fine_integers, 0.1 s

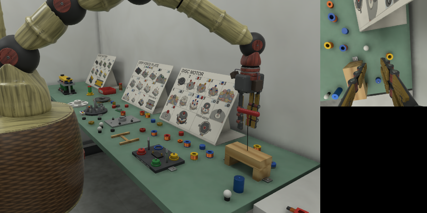R 752 -266 128, 0 0 -100, 100 2 0, 39. Base. Camera 98 -934 449, 40 87 -28, 91 -42 -1
75223,-26638,12797,22017,22376,-29,3889,0,0,0

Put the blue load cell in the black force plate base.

76764,-28872,12265,23744,20432,-22,3888,2,-2,1
